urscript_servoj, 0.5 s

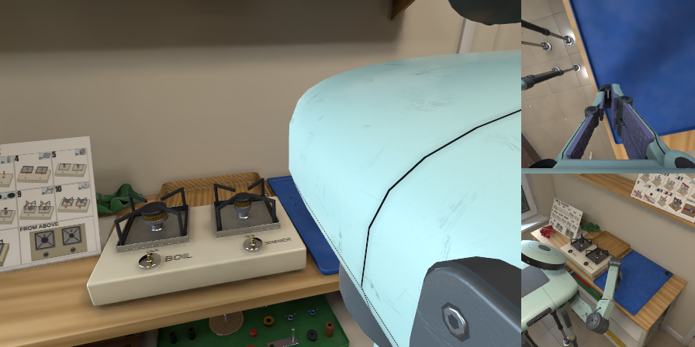R joints 100 106 -59 129 -58 102 -42, 494 -158 108, 0 0 -100, 98 -20 0, 9. Torso joints 582. Base. Camera 6 233 443, 91 -13 -39, -15 -99 -4
servoj([1.7508, 1.8568, -1.0317, 2.2439, -1.0047, 1.7786, -0.7394])
rq_move(236)
set_torso([0.582])
set_base([0.000, 0.000, 0.0000])

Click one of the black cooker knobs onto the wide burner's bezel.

servoj([1.5712, 1.9558, -0.9166, 2.2498, -0.8464, 1.7746, -0.2786])
rq_move(254)
set_torso([0.581])
